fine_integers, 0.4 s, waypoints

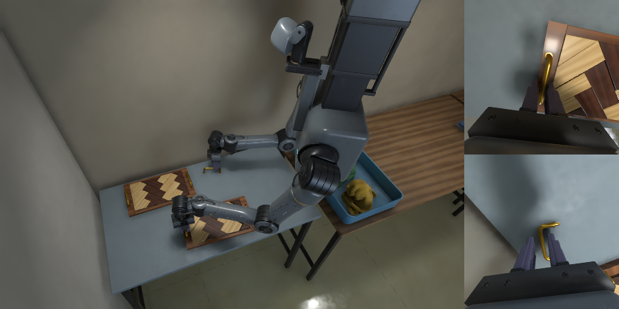R 455 -184 37, 0 0 -100, -19 98 0, 28. L 520 231 46, 1 0 -100, -89 -45 -1, 18. Camera 244 831 1305, 8 -66 -75, -99 -16 4
45529,-18417,3691,-2960,31252,3,2772,52040,23099,4628,-26747,16371,-57,1773

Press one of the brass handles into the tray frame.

45490,-18453,3665,-2958,31255,5,2772,52033,22947,4797,-26770,16269,-19,1756
